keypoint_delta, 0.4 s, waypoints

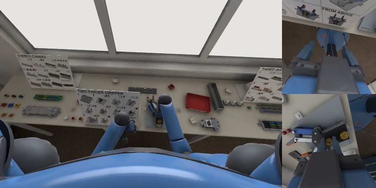R 137 809 311, 0 100 0, -33 0 -94, 24. L -92 775 187, 0 100 0, 100 0 -7, 94. Base. Camera 886, 0 86 51, 100 0 0

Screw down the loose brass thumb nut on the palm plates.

R500499501537500485463500511 L500500500 B500500500
